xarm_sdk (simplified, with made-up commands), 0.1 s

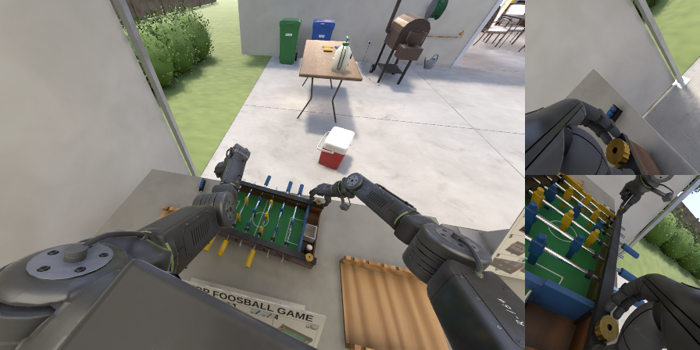R 604 -45 101, 0 0 -100, 25 97 0, 38, tips 12 14 104, 20 65 105, 5 65 105, -8 34 55, -18 33 50. L 589 404 102, 0 0 -100, 7 -100 0, 38, tips 13 -14 105, 20 -65 106, 5 -64 105, -8 -34 55, -17 -33 50. Base. Camera 129 30 747, 62 24 -75, 36 -93 0
right.set_servo_cartesian([603.7, -44.6, 101.4, 180.0, -0.1, 165.4])
right.set_gripper_position(404)
right.move_thumb(12.3, 13.9, 104.2)
right.move_index(20.2, 64.8, 105.1)
right.move_middle(5.3, 64.8, 105.3)
right.move_ring(-8.0, 34.0, 55.2)
right.move_little(-18.1, 32.5, 49.8)
left.set_servo_cartesian([588.7, 403.7, 101.9, 179.8, 0.3, 3.9])
left.set_gripper_position(396)
left.move_thumb(12.9, -14.3, 104.8)
left.move_index(19.6, -64.6, 105.6)
left.move_middle(4.9, -64.3, 105.1)
left.move_ring(-8.0, -33.6, 55.0)
left.move_little(-17.5, -33.1, 50.2)
base.move(0.0, 0.0, 0.0)

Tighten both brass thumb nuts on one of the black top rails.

right.set_servo_cartesian([603.8, -45.2, 101.1, 180.1, -0.1, 165.4])
right.set_gripper_position(406)
right.move_thumb(12.2, 14.0, 104.2)
right.move_index(19.4, 64.5, 105.0)
right.move_middle(4.8, 65.2, 105.3)
right.move_ring(-8.0, 34.0, 54.8)
right.move_little(-18.0, 32.5, 49.3)
left.set_servo_cartesian([588.6, 403.6, 101.9, 179.8, 0.3, 3.8])
left.set_gripper_position(400)
left.move_thumb(12.8, -14.4, 104.8)
left.move_index(19.6, -64.8, 105.7)
left.move_middle(4.9, -64.4, 105.0)
left.move_little(-17.3, -33.1, 50.3)
